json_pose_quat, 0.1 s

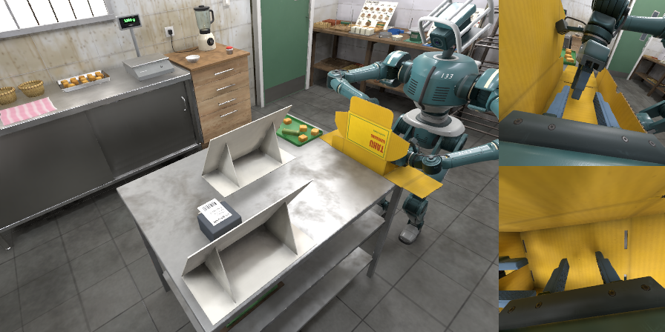R 469 -51 853, 18 23 -96, 2 -97 -22, 50. L 468 32 899, -11 -98 -16, -99 11 -1, 45. Base. Camera 1557 526 1634, -46 -65 -60, -79 61 -6
{"right": {"position": [0.469, -0.051, 0.853], "rotation": [0.114, -0.989, -0.001, -0.091], "gripper": 0.050}, "left": {"position": [0.468, 0.032, 0.899], "rotation": [0.482, 0.506, -0.570, 0.432], "gripper": 0.045}, "base": [0.000, 0.000, 0.000]}

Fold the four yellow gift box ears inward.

{"right": {"position": [0.459, -0.060, 0.895], "rotation": [0.131, -0.988, 0.025, -0.076], "gripper": 0.011}, "left": {"position": [0.467, 0.033, 0.888], "rotation": [0.490, 0.504, -0.562, 0.436], "gripper": 0.047}}
